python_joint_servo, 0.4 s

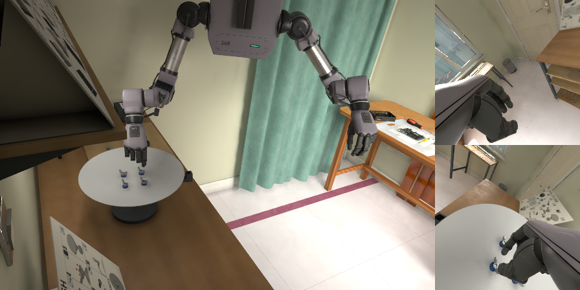R joints 7 17 106 25 -80 -12, 497 -325 192, -6 -2 -100, 95 31 -7, 6, tips 15 32 125, 22 62 126, 5 44 74, -11 40 66, -27 37 60. L joints -1 43 124 27 -82 33, 461 419 307, 0 0 -100, -98 -20 0, 23, tips 15 -28 124, 22 -66 125, 5 -65 125, -11 -40 66, -27 -38 60. Torso joints 630. Base. Camera 1473 -63 857, -87 1 -50, -5 99 9
right.servo_j([0.126, 0.290, 1.851, 0.437, -1.400, -0.217])
right.gripper.move(0.006)
right.move_thumb(0.015, 0.032, 0.125)
right.move_index(0.022, 0.062, 0.126)
right.move_middle(0.005, 0.044, 0.074)
right.move_ring(-0.011, 0.040, 0.066)
right.move_little(-0.027, 0.037, 0.060)
left.servo_j([-0.024, 0.749, 2.166, 0.467, -1.432, 0.574])
left.gripper.move(0.023)
left.move_thumb(0.015, -0.028, 0.124)
left.move_index(0.022, -0.066, 0.125)
left.move_middle(0.005, -0.065, 0.125)
left.move_ring(-0.011, -0.040, 0.066)
left.move_little(-0.027, -0.038, 0.060)
torso.move(0.630)
base.move(0.000, 0.000, 0.000)

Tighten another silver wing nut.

right.servo_j([0.303, 0.408, 1.616, 0.962, -1.628, -0.999])
right.move_index(0.021, 0.062, 0.125)
right.move_middle(0.005, 0.044, 0.073)
right.move_little(-0.027, 0.037, 0.059)
left.servo_j([-0.024, 0.749, 2.166, 0.466, -1.432, 0.574])
left.move_ring(-0.012, -0.040, 0.066)
